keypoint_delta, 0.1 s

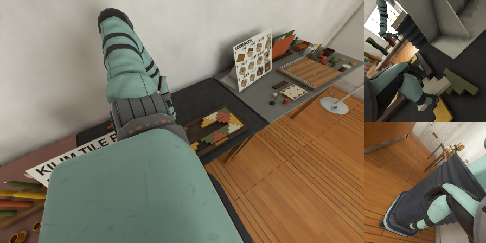R 308 570 -191, 0 100 0, -98 0 -20, 65, tips 13 1 105, 18 78 105, 3 78 105. L -99 570 422, -1 100 0, -51 0 86, 47, tips 13 -9 105, 17 -68 105, 3 -69 105. Base. Head 66 54. Camera 635, -4 82 57, 100 5 0

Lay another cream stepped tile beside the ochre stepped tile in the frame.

R500500500496500499504500501t500500500i500500500m500500500 L561500498510500487495500512t503467491i500522495m500512497 B500500500
